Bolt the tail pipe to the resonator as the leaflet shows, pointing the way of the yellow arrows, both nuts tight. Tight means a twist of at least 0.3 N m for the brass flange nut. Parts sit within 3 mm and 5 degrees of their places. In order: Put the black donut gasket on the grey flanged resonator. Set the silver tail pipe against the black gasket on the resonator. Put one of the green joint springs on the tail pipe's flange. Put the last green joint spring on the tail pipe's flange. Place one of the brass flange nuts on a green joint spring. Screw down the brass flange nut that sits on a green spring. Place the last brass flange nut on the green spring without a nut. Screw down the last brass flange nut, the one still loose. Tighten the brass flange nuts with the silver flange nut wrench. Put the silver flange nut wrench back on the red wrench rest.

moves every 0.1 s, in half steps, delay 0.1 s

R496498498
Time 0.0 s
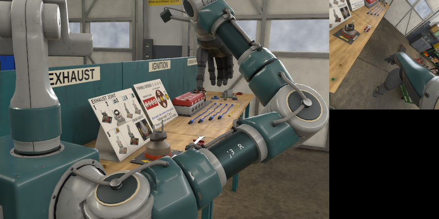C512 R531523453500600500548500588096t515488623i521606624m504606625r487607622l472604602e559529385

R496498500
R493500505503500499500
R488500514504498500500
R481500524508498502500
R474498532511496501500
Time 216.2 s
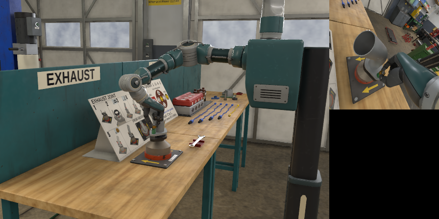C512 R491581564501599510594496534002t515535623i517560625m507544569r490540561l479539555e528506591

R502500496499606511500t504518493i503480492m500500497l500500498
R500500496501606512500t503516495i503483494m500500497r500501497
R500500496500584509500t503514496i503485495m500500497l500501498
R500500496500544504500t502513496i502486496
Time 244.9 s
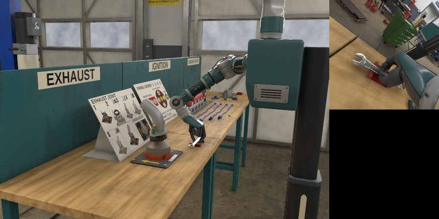C512 R545616627505600498593494465013t515532624i523559626m507559625r491540560l479540554e582522633

R504448480500490500500
R508432459500482500500
R511414431501470503500r500501498l500501499e519458508
R515402411501460503500
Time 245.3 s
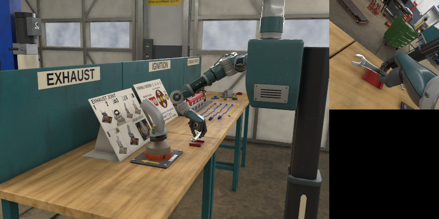C512 R546607624505600498596494471013t515532624i524559626m507559625r490540558l479540552e586517634

R516398397499452502500
R511404393500448500500r500502499l500501499
R502416386500442500500
R489428379500438500500e416460479
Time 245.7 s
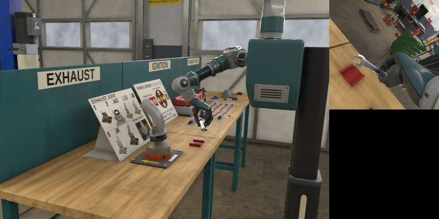C512 R549587605503600500600497502013t515532624i524559625m507559625r490541556l478541551e587509635

R473444380499438502500e387452461
R460460382499438502500e367440439
R451476386497438501500e367454426
R447488391497436501500e370456407
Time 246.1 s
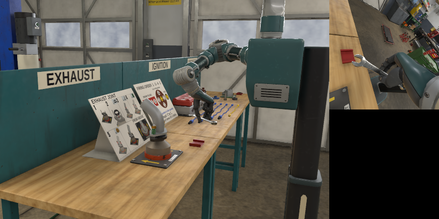C512 R545577585502600501592498539013t515532624i524559625m507559625r490543556l478542551e565500627

R442496391497436501500e381464396
R438500395499438502500e397478396
R436510412499448502500t503520493e420502411
R436520437497460501500e445516433
